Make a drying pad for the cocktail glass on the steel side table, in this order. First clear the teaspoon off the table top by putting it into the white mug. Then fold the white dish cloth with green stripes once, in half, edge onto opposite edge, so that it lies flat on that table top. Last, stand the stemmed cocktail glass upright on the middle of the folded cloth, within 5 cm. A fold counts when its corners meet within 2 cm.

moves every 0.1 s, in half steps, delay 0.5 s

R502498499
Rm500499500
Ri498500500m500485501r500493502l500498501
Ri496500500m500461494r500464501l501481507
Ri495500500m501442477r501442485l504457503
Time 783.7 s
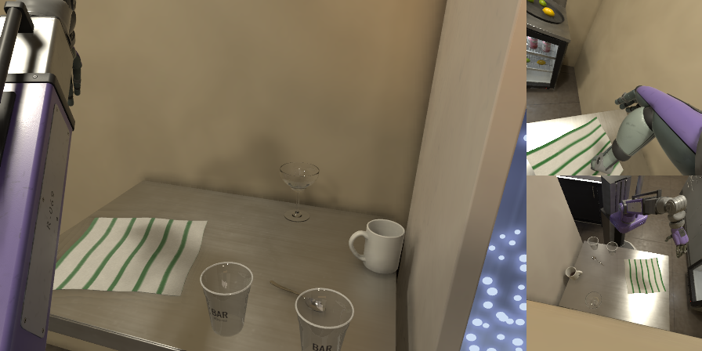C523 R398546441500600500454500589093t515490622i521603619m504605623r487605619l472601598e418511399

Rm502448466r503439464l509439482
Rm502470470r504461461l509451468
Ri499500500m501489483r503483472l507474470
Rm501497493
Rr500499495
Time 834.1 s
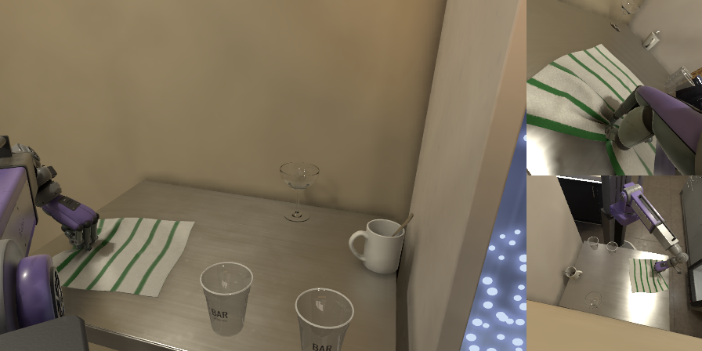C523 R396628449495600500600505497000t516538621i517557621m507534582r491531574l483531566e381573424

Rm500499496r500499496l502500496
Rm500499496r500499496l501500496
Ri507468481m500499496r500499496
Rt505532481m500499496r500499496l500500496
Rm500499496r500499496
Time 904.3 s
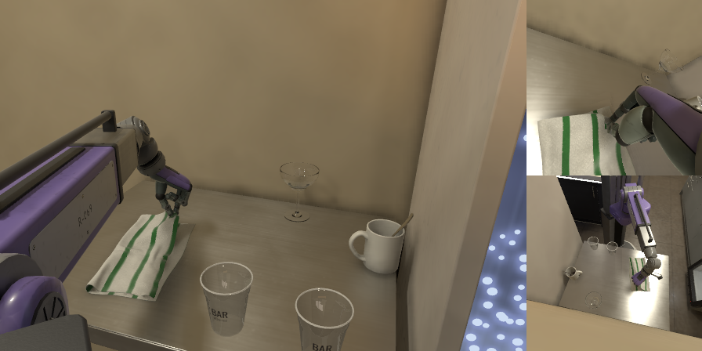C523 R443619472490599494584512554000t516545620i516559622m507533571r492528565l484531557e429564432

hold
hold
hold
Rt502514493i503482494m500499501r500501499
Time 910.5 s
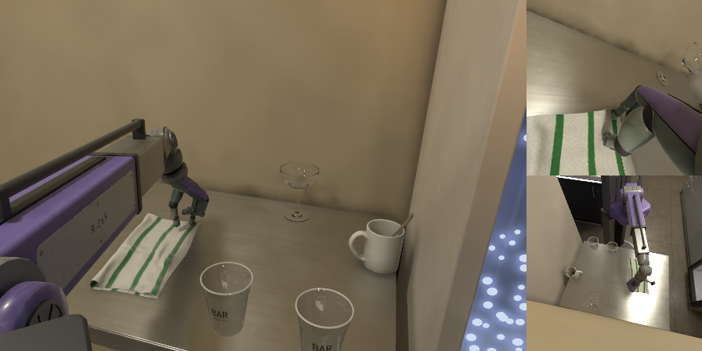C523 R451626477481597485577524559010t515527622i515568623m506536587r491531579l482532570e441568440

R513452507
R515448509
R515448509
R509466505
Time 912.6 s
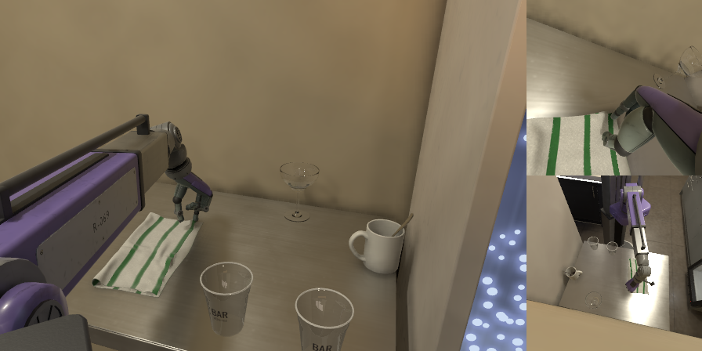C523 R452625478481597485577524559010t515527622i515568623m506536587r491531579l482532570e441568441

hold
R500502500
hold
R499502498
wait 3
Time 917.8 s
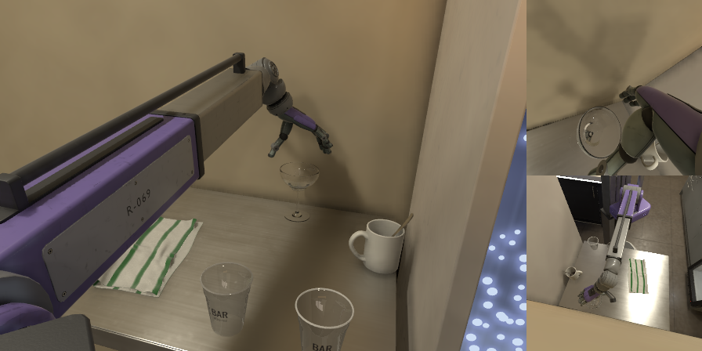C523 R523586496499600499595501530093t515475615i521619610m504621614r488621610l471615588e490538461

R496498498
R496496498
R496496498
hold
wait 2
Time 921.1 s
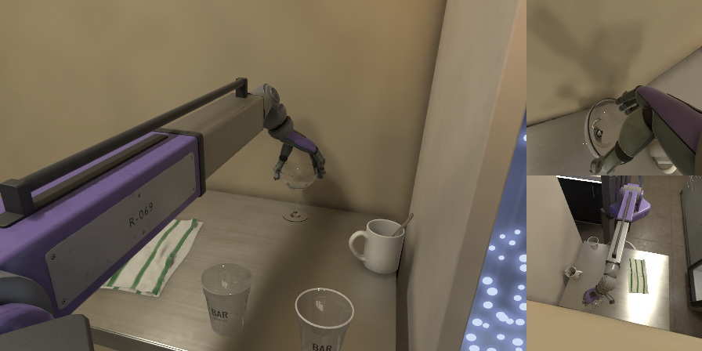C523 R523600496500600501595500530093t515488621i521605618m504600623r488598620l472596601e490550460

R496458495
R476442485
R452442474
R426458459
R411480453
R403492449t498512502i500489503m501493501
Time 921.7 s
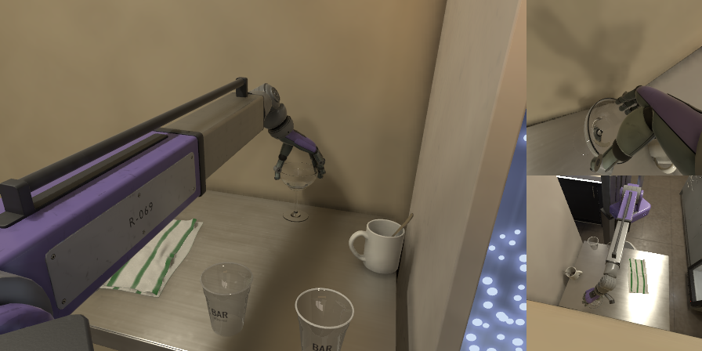C523 R523598496499600501595500530093t515489621i521605618m504600623r488598620l472596601e490548459

R401496447
R403496446497502500500
R403498446
R401498447
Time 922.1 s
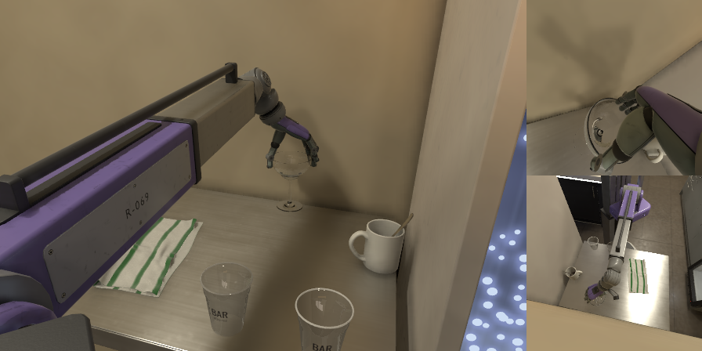C523 R513590490500600501595500530093t516489621i521605618m504600623r488598620l472596601e479541453

R401498447
R401496447
R401496447
R401496447
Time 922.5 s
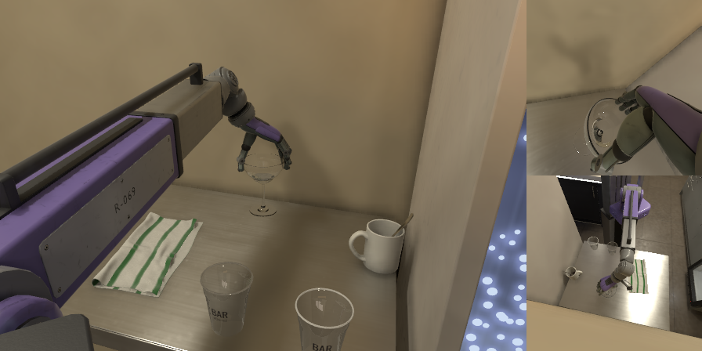C523 R495589481500600501596499529093t515489621i522604619m504599623r488598620l472596601e463541443

R403498446
R403498446
R401498447
R403496449t500512502i498490503
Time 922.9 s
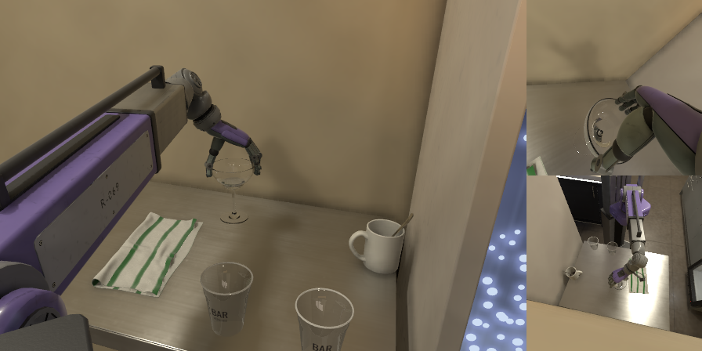C523 R477589471501600500596499529093t515489621i522604619m504599623r488598620l472596601e447542433

R404498450
R413510453
R427524460
R453534475
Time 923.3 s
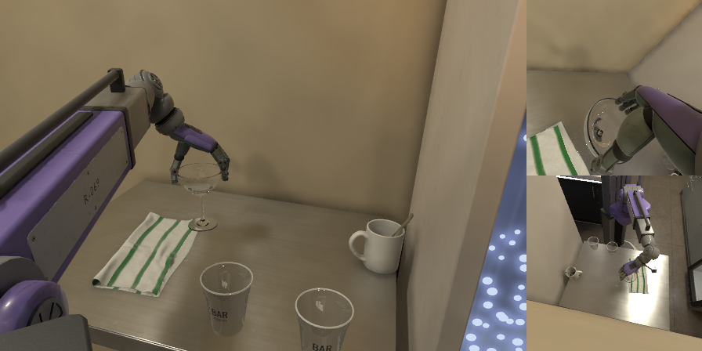C523 R458589461501600500596499529093t515489621i522604619m504599623r488598620l472596601e431542423

R477536487
R494526495
hold
hold
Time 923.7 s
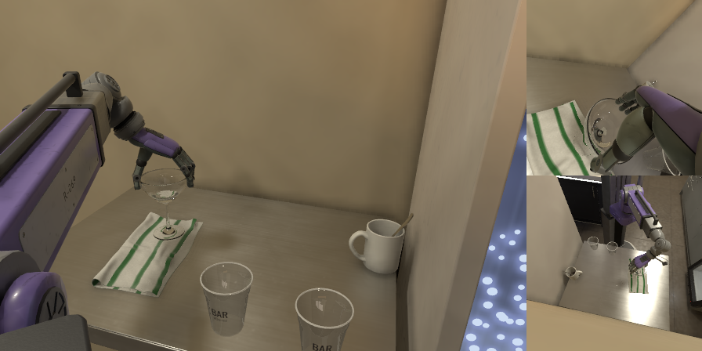C523 R441590452501600500596499529093t515489621i521605618m504599623r488598620l472596601e418543414

Rt499511502i499488504
hold
hold
hold
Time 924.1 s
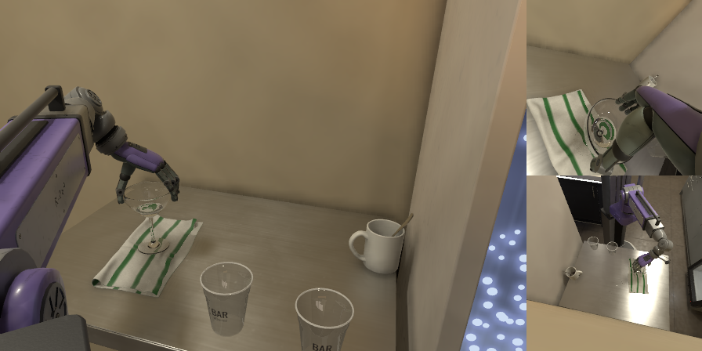C523 R437596449500600500596500529093t515489621i521605618m504599623r488598620l472596601e416548413

R503500500
R504500499
hold
hold
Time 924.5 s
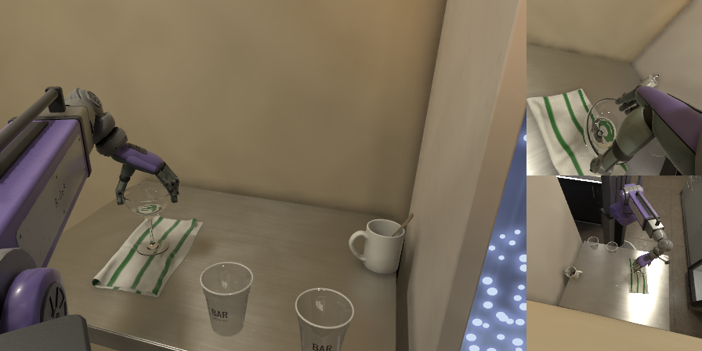C523 R437596449500600500596500529093t515488621i521604619m504598623r488598620l472596601e416548413

hold
hold
R500500500
R500504500
R500508500
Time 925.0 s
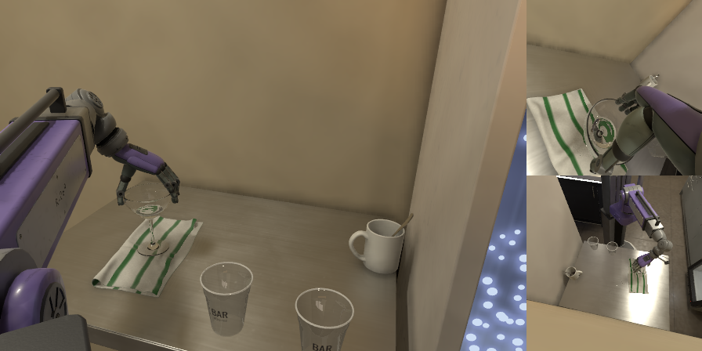C523 R437597449500600500596500529093t515488621i521604619m504598623r488598620l472596601e416548413

R500510500
R500510500
R502508499
R502508499
R502508499
R500496500
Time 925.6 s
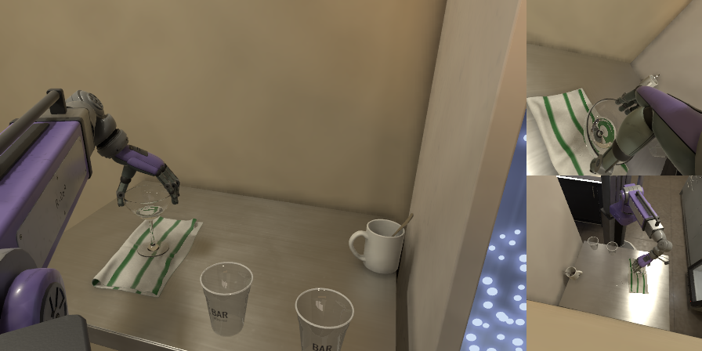C523 R437598450500600500596500529093t515488621i521604619m504598623r488598620l472596601e416549413

R500496500
hold
hold
hold
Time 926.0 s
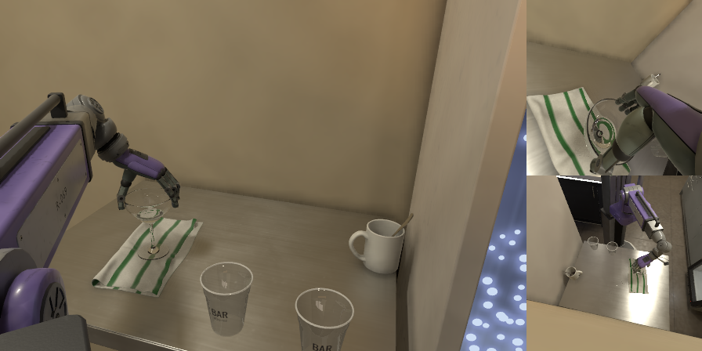C523 R437600449500600500596500529093t515487621i521604619m504598623r488598620l472596601e416550413

hold
R502500499t500507501i500494502m501497500
Rt500501500i500499500m500499500
Rt500499500i500501500m500501500r500501500l500501500
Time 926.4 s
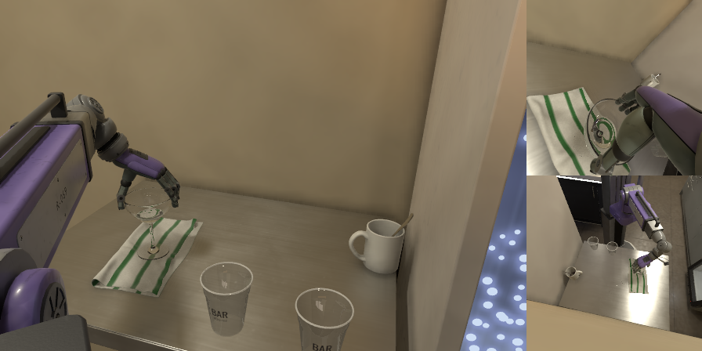C523 R437599450500600500596500529093t515487621i521605618m504599623r488598620l472596601e416550413

Rt500499499l500501499
Rt500499499i500500499m500501500r500502500l500502499
Rt500499499i500501499m500501500r500502500l500502498
Rt497496497i500507496m500505499r500504500l500505497
Rt505492495i500508494m500512495r500511497l500511493
Rt502491495i500509493m500512494r500517492l499514489
Rt499493497i500506495m500511494l500511491
Rt498498500i500503498m500508496r500507496
Rm500505497r500503498
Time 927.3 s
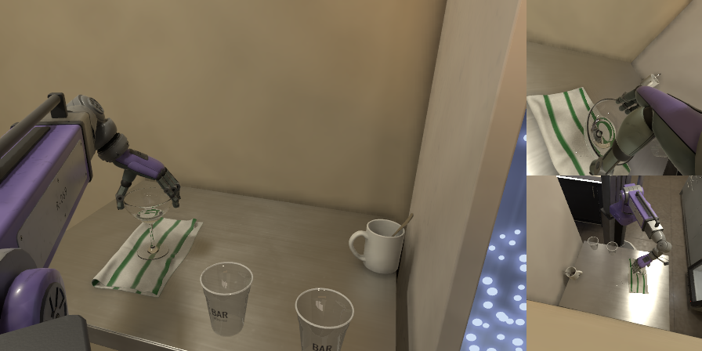C523 R437599450500600500596500529093t515485620i521607618m504600623r488600619l471599600e416550413

Rt501501500l500500501
hold
hold
R502478499
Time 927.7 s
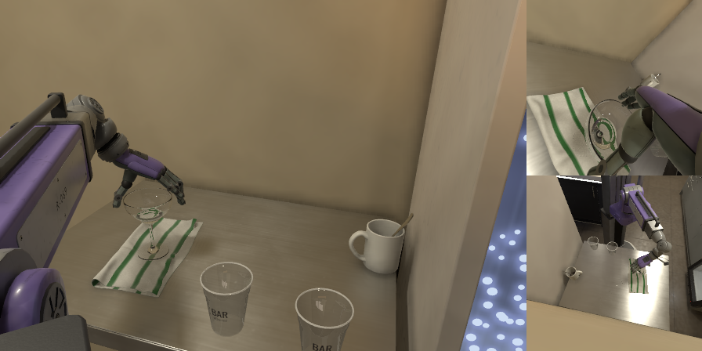C523 R437599450500600500596500529093t514475615i521617611m504614617r488617612l471613590e416550413

R502454499
R502428499
R500416500
R500408500
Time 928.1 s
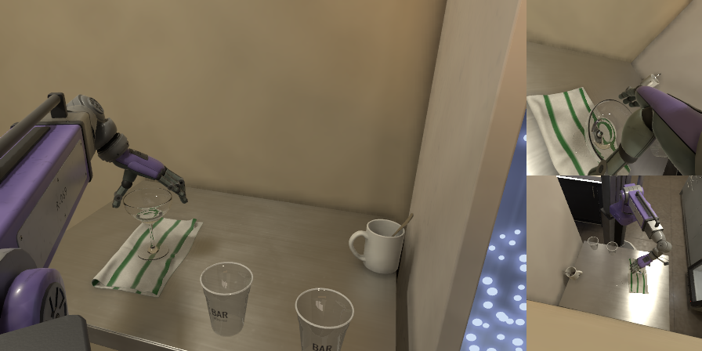C523 R437599450500600500596500529093t515476615i521617611m504618615r488619611l471613589e416550413

R500410500
R502424499
R502440499
R502464499
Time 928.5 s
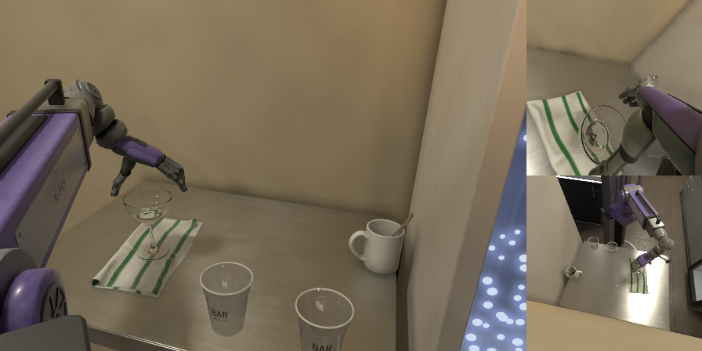C523 R437588450500600500596500529093t514476615i521617611m504618615r488619611l471613590e416541413

hold
hold
hold
hold
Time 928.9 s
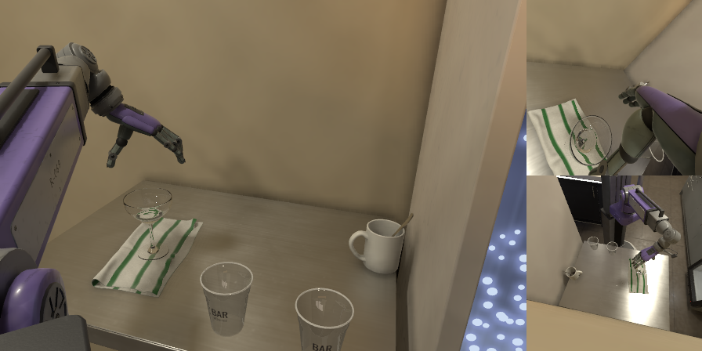C523 R437573450500600500596500529093t514476615i521617611m504618615r488619611l471613590e416529414

Rt501502501i499498501m500494502r500499501
Rt501505503i497494504m500470504r499480506l500496504
Rt500509505i495489506m501439493r500446503l502471514
Rt501511505i496489506m502432479r502426481l506437506
Rt501509504i497492504m502450470r504435462l510429482
Rt502505502r503466469l509450471
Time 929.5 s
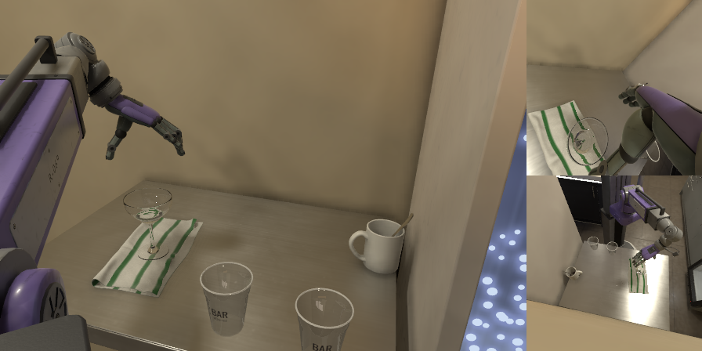C523 R437572450500600500596500529093t514476615i521617611m504618615r488619611l471613590e416527414

Rt502502501l505480477
Rt499501500m500497495l503494488
R501500504t498503500i500498501r501498494l502498493
R502512526496492505500t498506500i500495502
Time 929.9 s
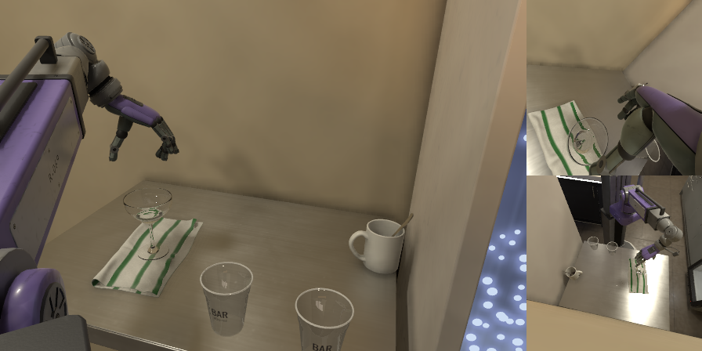C523 R437572450500600500596500529077t515486620i517606617m505551606r488554608l474568604e416527414

R505526552491484512500t499509500i499493502
R510542573486476518500t500510500i500491502r500499498
R513550583484472522500t500511500i500490502
R517556581485470524500t500511500i500491502
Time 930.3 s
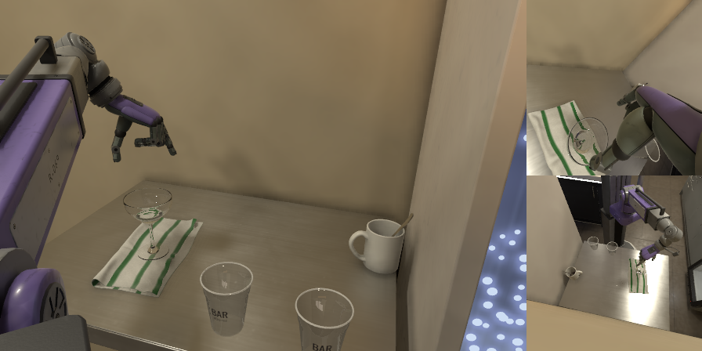C523 R437572450500600500596500529065t516490622i516603619m506537588r491534584l481533574e416527414

R519558574487468525500t500511500
R522562561487468525500t500509500i500494501
R525564552484468525500t500506500i500492501
R528566539484468525500t500504500i500490501
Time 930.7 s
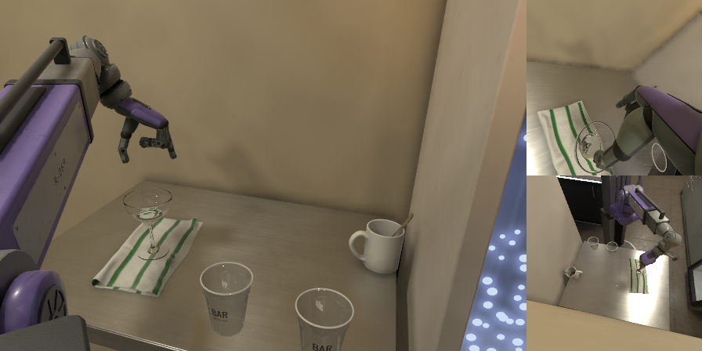C523 R437577459493599493592510539050t515500622i515595621m506536587r491532579l482533571e422530427

R530568532485468527500t500504500i500489500
R531570521487468525500t500504500
R531572511487470523500t500505500i500494500
R519578495492478516500t500506500i499494500
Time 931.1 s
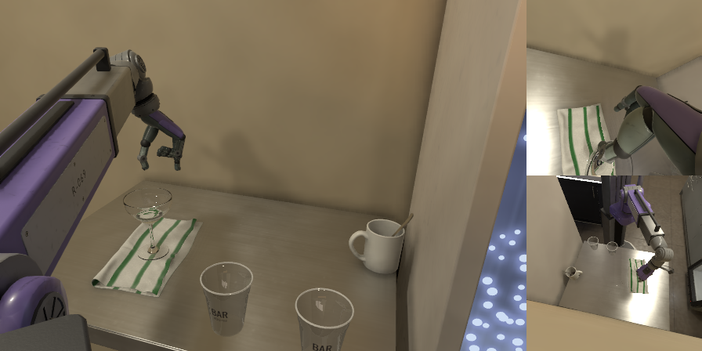C523 R440589472480596480579528554033t515513622i515586623m506536587r491532579l482533571e433537441

R506584485495488509500t500507500
R497576477t500507500i500495500
R495560481t500504500
R497534487t500501500i500497500
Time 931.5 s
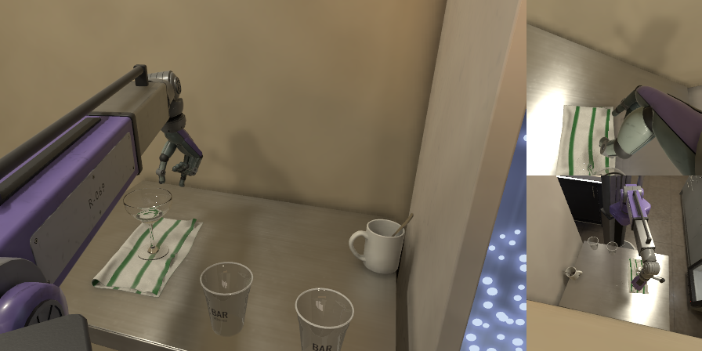C523 R445602478471589465560546565022t515518622i516574623m506536587r491532579l482533571e446547451

Rt500505498i500493499m500499498r500499498l501500499
Rt500502500i499500500m501500500r500500499l501500500
Ri500502500
Rm500501501l500500501
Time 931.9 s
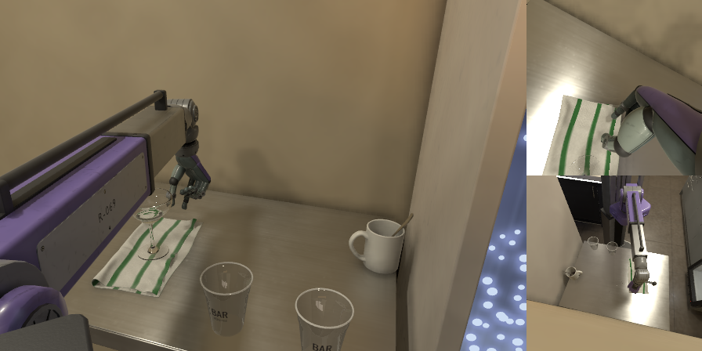C523 R447617475468585459552552568011t515525622i515568623m506536587r491532579l482533571e449560449

hold
hold
R499498498
hold
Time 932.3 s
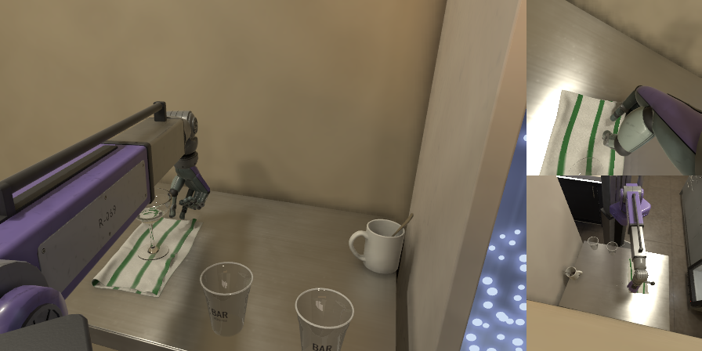C523 R446620474469586459552552568006t515529622i515565623m506536586r491531578l482532570e448561449

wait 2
R501508502
R502518503
R504524505
R506524505
R513518507
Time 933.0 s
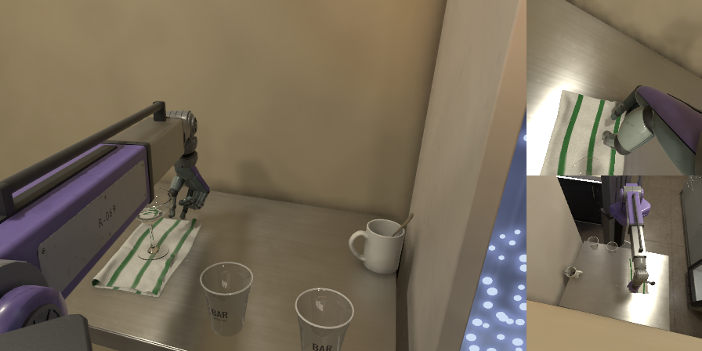C523 R446620474469586459552552568009t515528622i515567623m506537587r491532578l482532570e448561449

R519512508
R523504510
R525500509
R527498509
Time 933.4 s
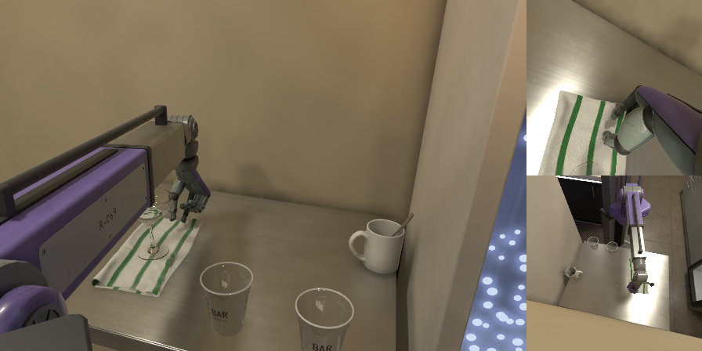C523 R447624475469586459552552568009t515528622i515567623m506537587r491532578l482532570e449565450

R527498509
R526496511
R525492509
R520486507
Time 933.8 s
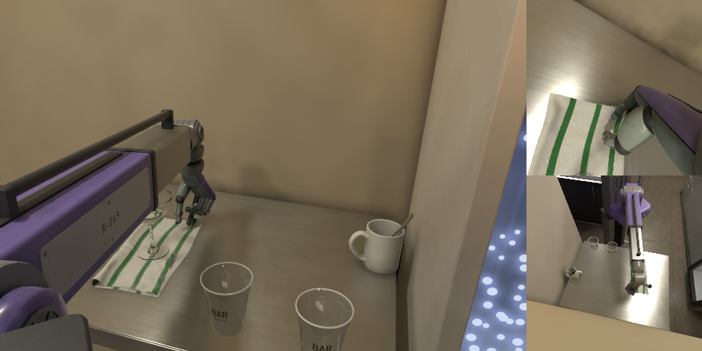C523 R451626477469586459552552568008t515528622i515567623m506537587r491532578l482532570e452566452

R518478507
R515462506
R515448506
R516432508
